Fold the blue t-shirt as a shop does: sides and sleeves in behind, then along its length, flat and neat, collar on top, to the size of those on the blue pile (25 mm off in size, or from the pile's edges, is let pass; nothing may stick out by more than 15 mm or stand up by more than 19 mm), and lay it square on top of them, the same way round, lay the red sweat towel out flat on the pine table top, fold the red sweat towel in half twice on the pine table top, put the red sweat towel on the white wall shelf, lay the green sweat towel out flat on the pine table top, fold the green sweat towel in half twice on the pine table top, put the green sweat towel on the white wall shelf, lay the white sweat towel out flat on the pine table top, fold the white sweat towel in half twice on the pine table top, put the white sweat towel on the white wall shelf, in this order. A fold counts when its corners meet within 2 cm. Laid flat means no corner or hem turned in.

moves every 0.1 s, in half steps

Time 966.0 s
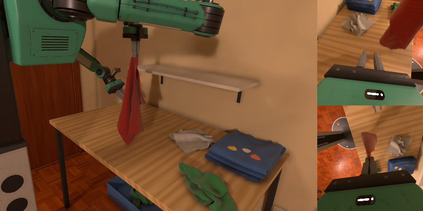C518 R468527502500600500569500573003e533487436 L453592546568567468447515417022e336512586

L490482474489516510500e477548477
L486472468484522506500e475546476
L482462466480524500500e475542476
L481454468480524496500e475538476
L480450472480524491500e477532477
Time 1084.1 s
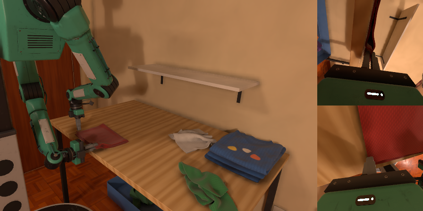C518 R378642542507599490565487425000e436558485 L421641497569503572497400507005e337577508

R498498499500500500490
hold
hold
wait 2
R500502500505500504500
R499504502509500508500
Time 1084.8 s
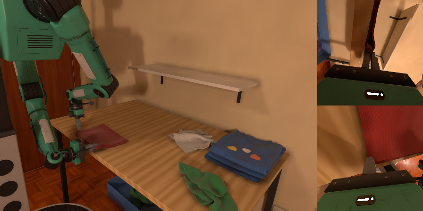C518 R378643542506599491566489425000e436558484 L420641497569503572497400507005e337577508

R500508500509500508500
R500510500508500506500
R498510499
R496508498
R498506499
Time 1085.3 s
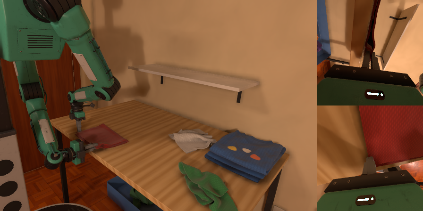C518 R378645543501600496566496425000e438559482 L421641497569503572497400507005e337577508

R499504497
R499502497
hold
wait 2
R497500497
R496500494
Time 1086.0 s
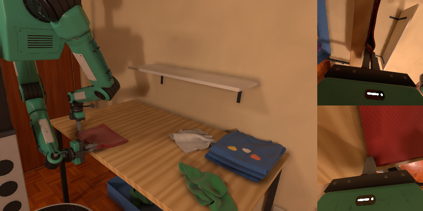C518 R377646543501600497566496425000e438559482 L421641497569503572497400507005e337577508

R495500491
R495500491
R495500491
R494500493e503498503
R494500493e503498503
